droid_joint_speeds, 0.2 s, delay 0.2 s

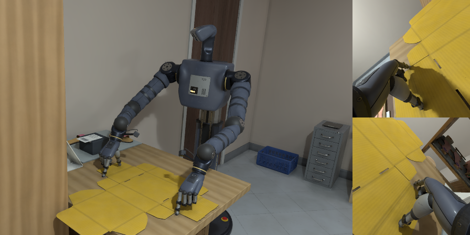R joints 45 22 -45 69 28 -66 30, 664 -180 14, -10 0 -99, 99 2 -10, 74, tips 15 -12 123, 15 110 122, 6 43 75, -10 40 66, -21 39 60. L joints 55 14 -30 36 33 -52 -3, 742 251 12, -6 1 -100, -99 12 6, 74, tips 15 12 123, 15 -110 122, 6 -43 75, -10 -40 66, -21 -39 60. Torso joints 724. Base. Camera 1723 668 661, -86 -43 -27, -46 88 7

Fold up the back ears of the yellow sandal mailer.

[-0.17, 0.15, 0.00, 0.36, 0.01, -0.07, 0.03, 0.27, 0.000, 0.000, 0.000, 0.001, -0.005, 0.003, 0.000, 0.000, 0.000, 0.000, 0.000, 0.000, 0.000, 0.000, 0.000, -0.46, 0.28, 0.05, 0.94, -0.14, -0.32, 0.44, 0.27, 0.000, 0.000, 0.000, -0.001, 0.006, 0.001, 0.000, 0.000, 0.000, 0.000, 0.000, 0.000, 0.000, 0.000, 0.000, 0.000, 0.000, 0.000, 0.00]
